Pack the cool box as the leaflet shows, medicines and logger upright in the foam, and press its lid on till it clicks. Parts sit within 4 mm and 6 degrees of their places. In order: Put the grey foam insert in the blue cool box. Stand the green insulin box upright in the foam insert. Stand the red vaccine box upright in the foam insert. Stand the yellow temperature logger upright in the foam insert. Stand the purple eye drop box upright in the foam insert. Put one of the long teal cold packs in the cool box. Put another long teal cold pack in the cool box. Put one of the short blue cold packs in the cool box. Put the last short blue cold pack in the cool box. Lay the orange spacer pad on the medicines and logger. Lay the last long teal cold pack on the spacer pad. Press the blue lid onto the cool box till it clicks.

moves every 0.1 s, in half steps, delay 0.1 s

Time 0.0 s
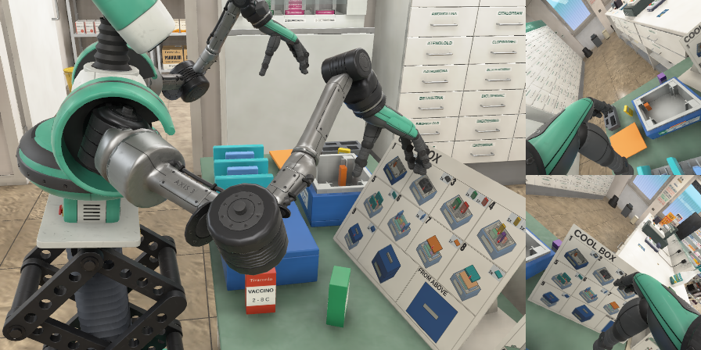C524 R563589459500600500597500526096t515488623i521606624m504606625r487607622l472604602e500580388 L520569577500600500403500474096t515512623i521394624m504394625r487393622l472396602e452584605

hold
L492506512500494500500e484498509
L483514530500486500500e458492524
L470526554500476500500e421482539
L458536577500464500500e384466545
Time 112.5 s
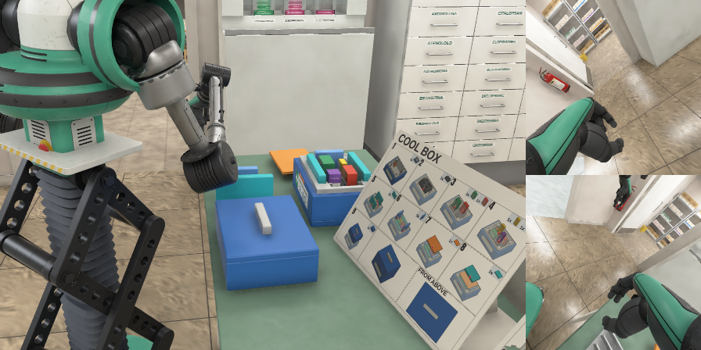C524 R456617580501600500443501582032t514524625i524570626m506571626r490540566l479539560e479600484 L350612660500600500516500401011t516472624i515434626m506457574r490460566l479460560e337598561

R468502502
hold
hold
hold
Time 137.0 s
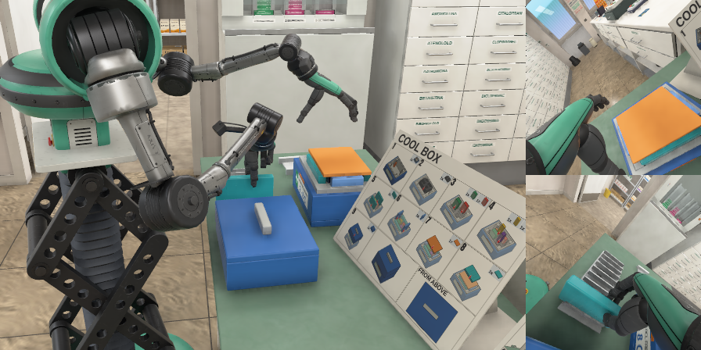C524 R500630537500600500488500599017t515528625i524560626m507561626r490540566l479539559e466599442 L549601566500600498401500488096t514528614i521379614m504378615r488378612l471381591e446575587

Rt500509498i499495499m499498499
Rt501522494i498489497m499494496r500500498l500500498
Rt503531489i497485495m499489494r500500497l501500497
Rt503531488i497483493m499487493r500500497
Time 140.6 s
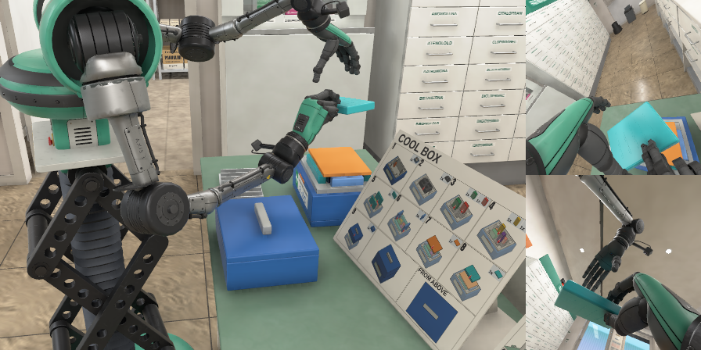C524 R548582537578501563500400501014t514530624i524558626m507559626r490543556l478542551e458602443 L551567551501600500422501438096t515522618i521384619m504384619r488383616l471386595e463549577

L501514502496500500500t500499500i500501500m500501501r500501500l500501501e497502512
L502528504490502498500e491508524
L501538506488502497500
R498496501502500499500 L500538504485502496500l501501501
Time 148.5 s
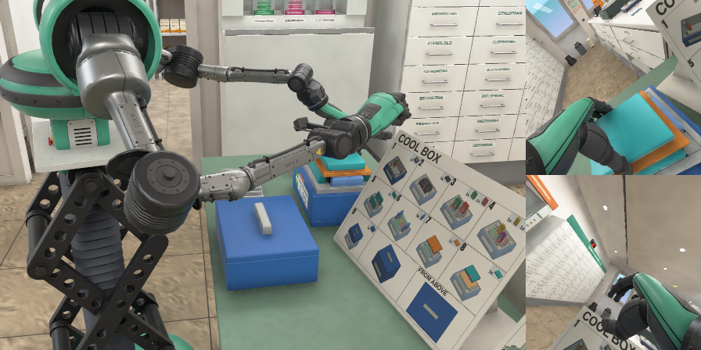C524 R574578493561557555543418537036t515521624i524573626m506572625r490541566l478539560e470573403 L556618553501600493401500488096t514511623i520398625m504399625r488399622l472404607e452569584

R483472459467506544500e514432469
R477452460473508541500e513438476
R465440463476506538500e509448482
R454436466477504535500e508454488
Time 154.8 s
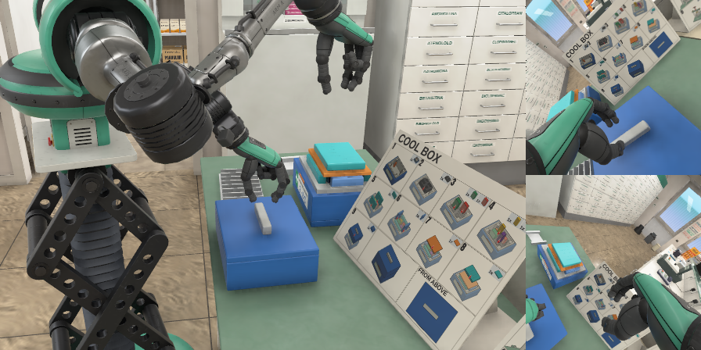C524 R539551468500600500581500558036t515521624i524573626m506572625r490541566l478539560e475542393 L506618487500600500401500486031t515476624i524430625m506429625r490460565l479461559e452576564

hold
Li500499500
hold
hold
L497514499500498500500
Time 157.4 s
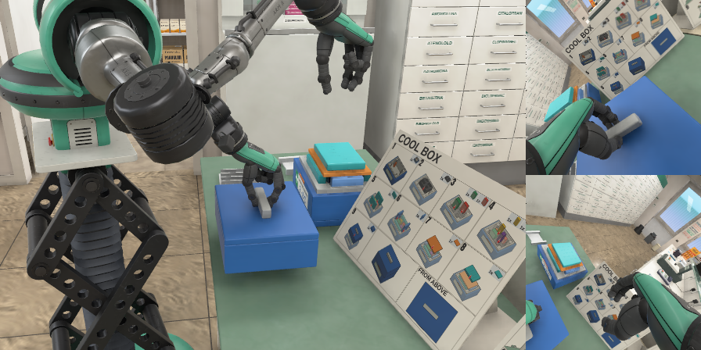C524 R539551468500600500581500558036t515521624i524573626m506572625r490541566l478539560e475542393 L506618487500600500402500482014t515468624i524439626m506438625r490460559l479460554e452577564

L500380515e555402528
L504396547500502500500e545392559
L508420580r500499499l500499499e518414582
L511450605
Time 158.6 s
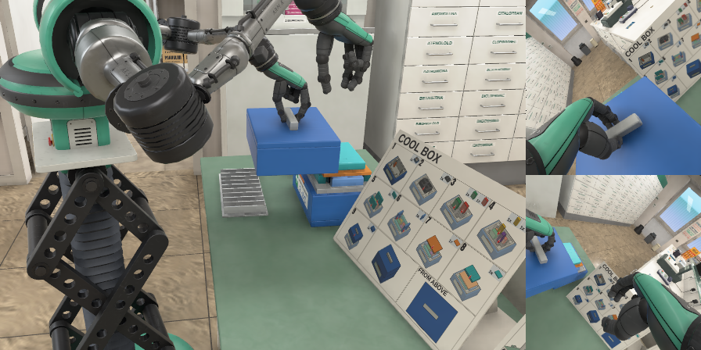C524 R539551468500600500581500558036t515521624i524573626m506572625r490541566l478539560e475542393 L527588539500600500401500486014t515467624i524439626m506438625r489458556l478458551e450550602

L611492546
L613496540501502497500e534482460
L606510535
L574540523
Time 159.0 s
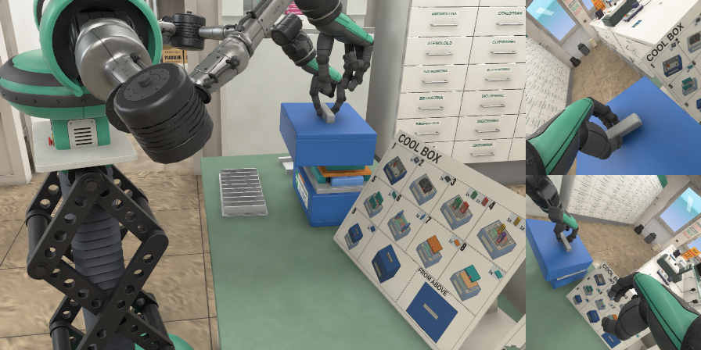C524 R539551468500600500581500558036t515521624i524573626m506572625r490541566l478539560e475542393 L551589548499600500401499487014t515467624i524439626m506438625r489458556l478458551e456547594

L538568511
L511570504
L500552500
L499528498
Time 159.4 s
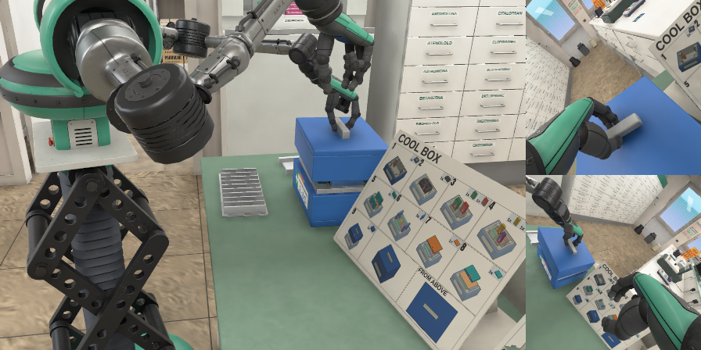C524 R539551468500600500581500558036t515521624i524573626m506572625r490541566l478539560e475542393 L556602550500600500401500487014t515467624i524439626m506438625r489458556l478458551e457553590

L499510498
hold
L499500498
hold
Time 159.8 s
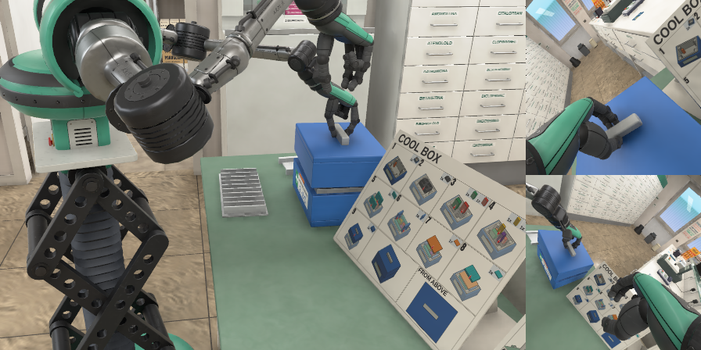C524 R539551468500600500581500558036t515521624i524573626m506572625r490541566l478539560e475542393 L556603550501600500401501487014t515467624i524439626m506438625r489458556l478458551e457553589

hold
hold
L503492505496498500500
L507490510492496502500
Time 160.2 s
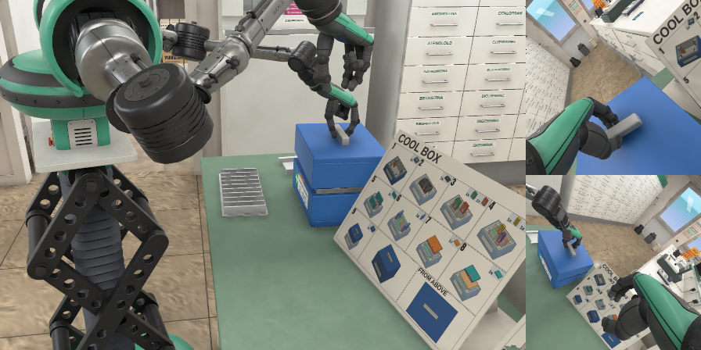C524 R539551468500600500581500558036t515521624i524573626m506572625r490541566l478539560e475542393 L556604550501600500401501487014t515467624i524439626m506438625r489458556l478458551e457554589

L507492510493498503500
L504496505495500504500t505472488i497516494r500499500
L501502502
L500508500
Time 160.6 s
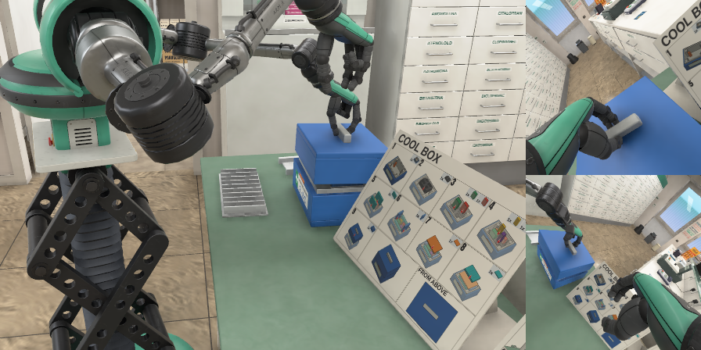C524 R539551468500600500581500558036t515521624i524573626m506572625r490541566l478539560e475542393 L557603551498600495401498486014t515467624i523438626m506438625r490457556l478458551e457553589

L498506496
L499502494
L500500491502500499500
L500502491506500499500e506492493
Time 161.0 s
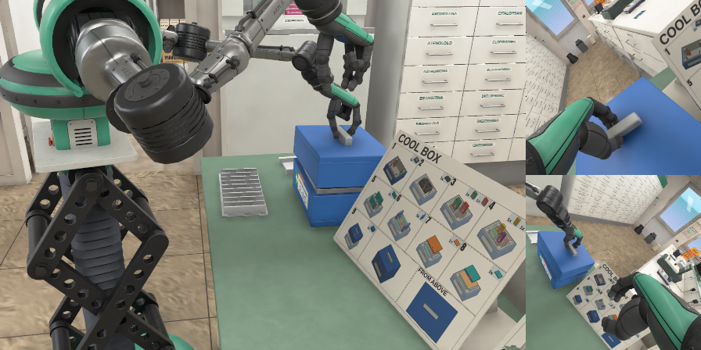C524 R539551468500600500581500558036t515521624i524573626m506572625r490541566l478539560e475542393 L557605550498600496401498486014t516467624i523438626m506438625r490457556l478458551e458554588

L495502494
L490500498
L487504501501500497500
L489506501501500493500
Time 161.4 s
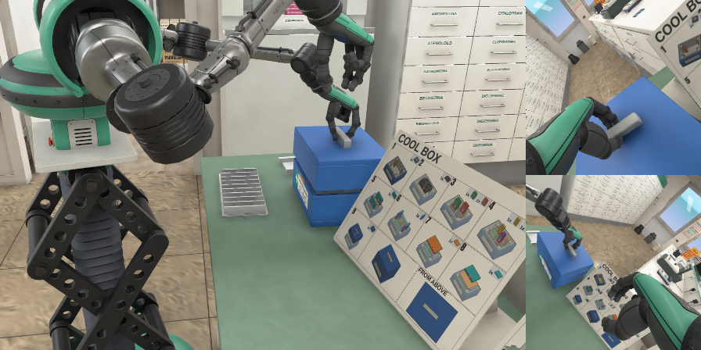C524 R539551468500600500581500558036t515521624i524573626m506572625r490541566l478539560e475542393 L556605550499600498401499486014t516467624i523438626m506438625r490457556l478458551e458553588

L494510501
L498512501t503472488m500512495
hold
hold
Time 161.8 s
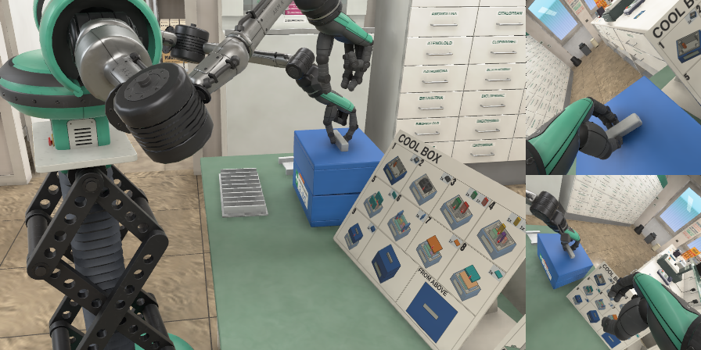C524 R539551468500600500581500558036t515521624i524573626m506572625r490541566l478539560e475542393 L556608550502600499401502486014t515467624i523438626m506438625r490457556l478458551e456555590

L499498498
hold
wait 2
L499506498
L497512499
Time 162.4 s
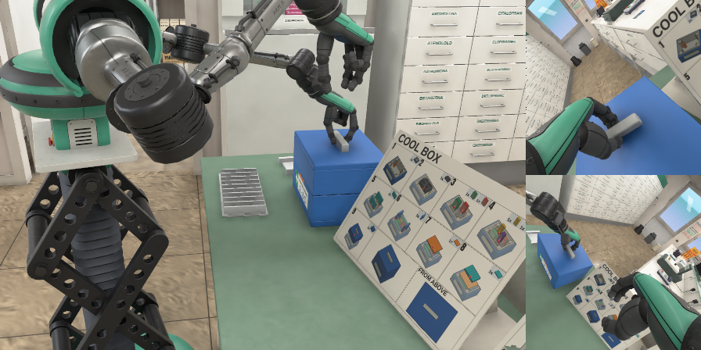C524 R539551468500600500581500558036t515521624i524573626m506572625r490541566l478539560e475542393 L556608550502600499401502486014t515467624i523439626m506438625r490457556l478458551e456555589

L497516499
L498522501500500500500
hold
L498518501
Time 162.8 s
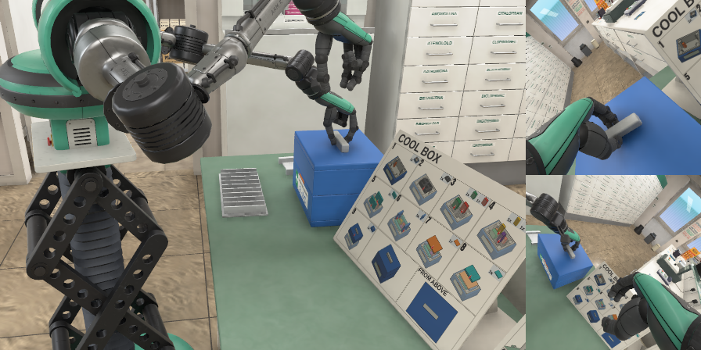C524 R539551468500600500581500558036t515521624i524573626m506572625r490541566l478539560e475542393 L556609550503600498401503486014t515467624i523438626m506438625r490457556l478458551e456556589

L498510501
L497500499
L497494499
L497492499
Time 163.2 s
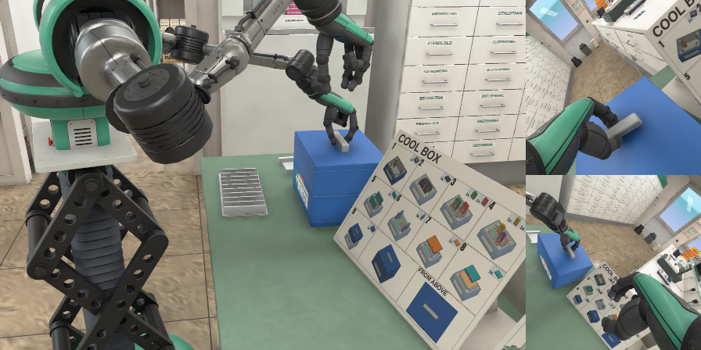C524 R539551468500600500581500558036t515521624i524573626m506572625r490541566l478539560e475542393 L556608550502600499401502486014t515467624i523438626m506438625r490457556l478458551e456556590

L497492499
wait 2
L499494498t502486495i499509497m499507497
L499496498t500501500i500501500m500501500
Li500499500m500499500
L497496499t500501500i500498500m500498500
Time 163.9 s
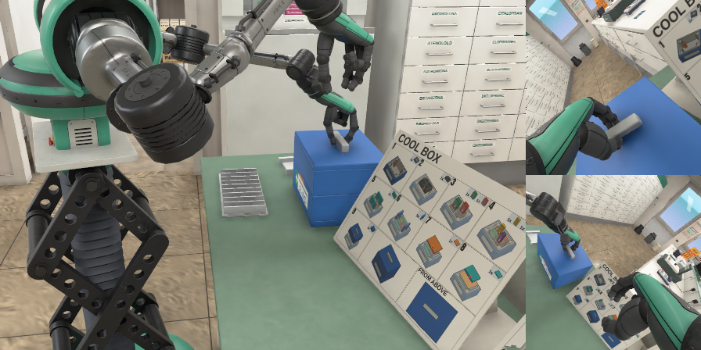C524 R539551468500600500581500558036t515521624i524573626m506572625r490541566l478539560e475542393 L556608550502600499401502486018t515469624i524437626m506436626r490457556l478458551e456556589

L497494499t500501500i500498500m500498500
L498490501t500502500i500498500m500498500
L501478502t500504500i500496499m500496499r500502503l501502502
L498464501i500498499r500503504l501502503
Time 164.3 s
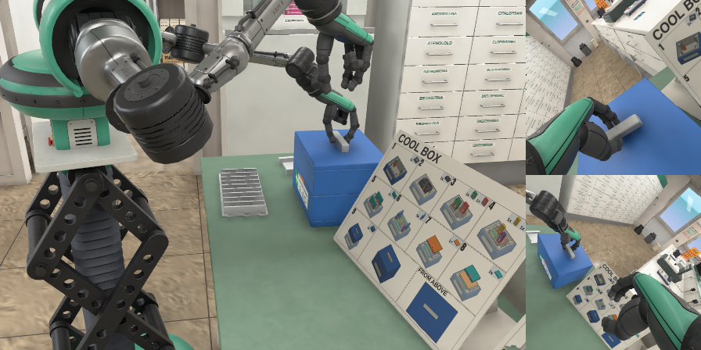C524 R539551468500600500581500558036t515521624i524573626m506572625r490541566l478539560e475542393 L556606550502600498401502486023t515471624i524434626m506433625r490458557l478459552e456555590

L487442495m500499500r500502507l501502505e500472515
L476426491t500503500i500498500m500499500l500501504
L467420486t501509500i500492500m500494500r500500504
L461426483t501514500i500487500m500488500l500500502
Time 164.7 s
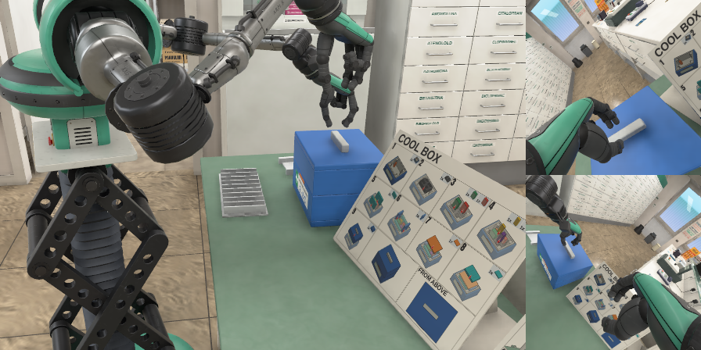C524 R539551468500600500581500558036t515521624i524573626m506572625r490541566l478539560e475542393 L552594548503600499401503486029t514475624i524431625m506431625r490460563l479461557e456550593

L467442486t500514500i500486500m500486500r500500502
L478460490l501500502
L489480496t500505500i500496500
Ll500500501
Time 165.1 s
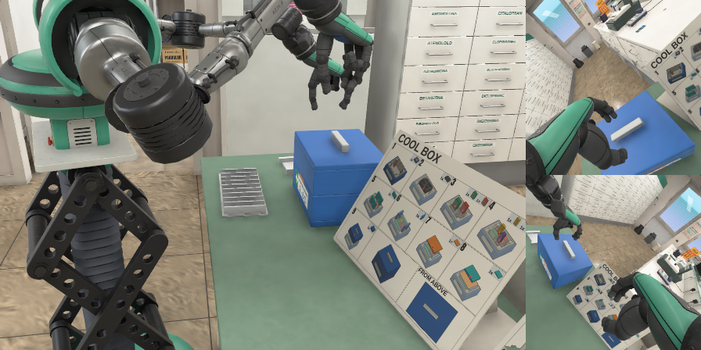C524 R539551468500600500581500558036t515521624i524573626m506572625r490541566l478539560e475542393 L546583546503600499401503486058t515489624i524416625m506416625r490460566l479461559e455547596

hold
hold
hold
hold
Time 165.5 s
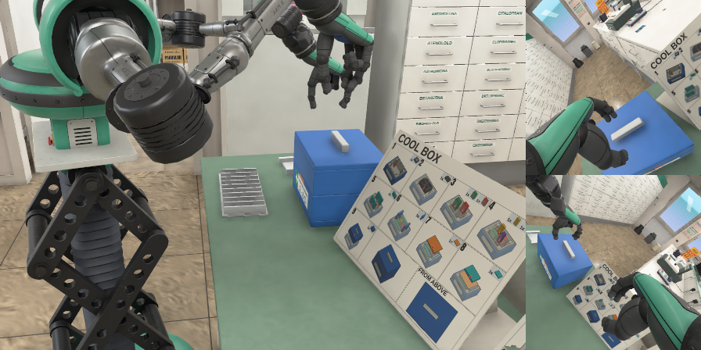C524 R539551468500600500581500558036t515521624i524573626m506572625r490541566l478539560e475542393 L546583546502600499401502486060t515491624i524416625m506416625r490460566l479461559e455546596

hold
hold
hold
hold
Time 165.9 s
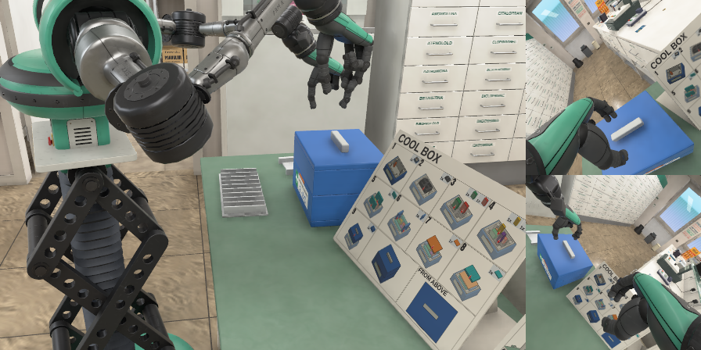C524 R539551468500600500581500558036t515521624i524573626m506572625r490541566l478539560e475542393 L546583546502600499401502486060t515491624i524416625m506416625r490460566l479461559e455546596

hold
hold
hold
hold
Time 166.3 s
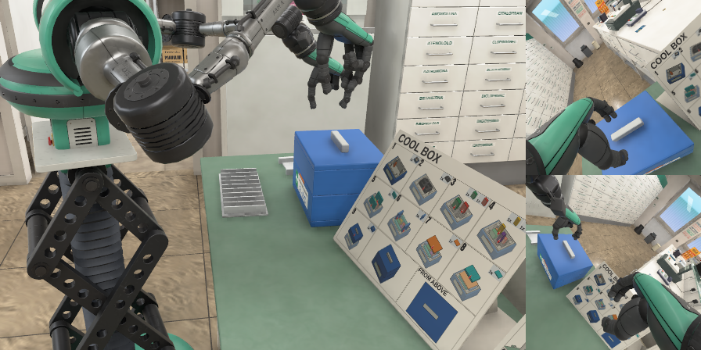C524 R539551468500600500581500558036t515521624i524573626m506572625r490541566l478539560e475542393 L546583546502600499401502486060t515491624i524416625m506416625r490460566l479461559e455546596

done
